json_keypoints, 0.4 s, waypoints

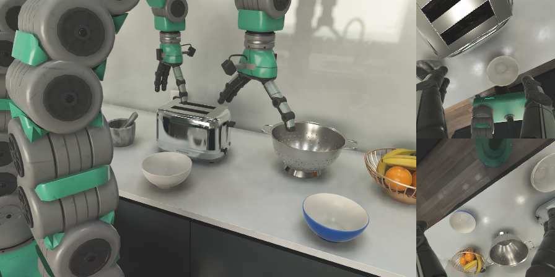R 453 -241 292, 2 0 -100, 20 98 0, 126, tips 0 -101 126, 12 102 129, -12 102 129. L 524 114 253, 0 0 -100, -22 -98 0, 126, tips 0 75 145, 12 -74 147, -12 -74 147. Camera -102 -630 545, 66 62 -41, 69 -72 3
{"right": {"points": [450.8, -241.0, 412.2, 438.5, -312.9, 292.2, 467.1, -169.7, 292.3], "thumb": [0.0, -101.3, 125.8], "index": [11.5, 102.1, 128.7], "middle": [-11.5, 102.1, 128.7]}, "left": {"points": [523.6, 114.6, 372.6, 508.2, 42.9, 252.7, 539.6, 185.6, 252.4], "thumb": [0.0, 75.2, 145.4], "index": [11.5, -74.1, 146.5], "middle": [-11.5, -74.1, 146.5]}}

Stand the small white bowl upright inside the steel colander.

{"right": {"points": [436.4, -124.4, 392.6, 436.8, -197.4, 272.5, 455.8, -52.5, 273.4], "thumb": [0.0, -101.8, 125.3], "index": [11.5, 102.4, 128.5], "middle": [-11.5, 102.4, 128.5]}, "left": {"points": [510.8, 224.2, 381.4, 495.1, 152.8, 261.4, 526.4, 295.5, 261.4]}}
